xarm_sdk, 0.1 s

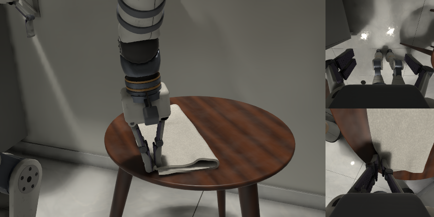R 95 -434 492, 3 -6 -100, 49 -87 7, 7. L 329 66 653, 0 0 -100, 0 -100 0, 120. Camera -475 -666 874, 86 31 -41, 33 -94 -2
right.set_servo_cartesian([95.5, -433.9, 492.1, 175.9, 0.2, 29.4])
right.set_gripper_position(50)
left.set_servo_cartesian([329.1, 66.1, 652.5, 180.0, 0.0, 0.0])
left.set_gripper_position(850)

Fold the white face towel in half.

right.set_servo_cartesian([98.2, -438.6, 492.1, 175.9, 0.0, 29.4])
right.set_gripper_position(15)
left.set_servo_cartesian([329.1, 66.0, 652.6, 180.0, 0.0, 0.0])
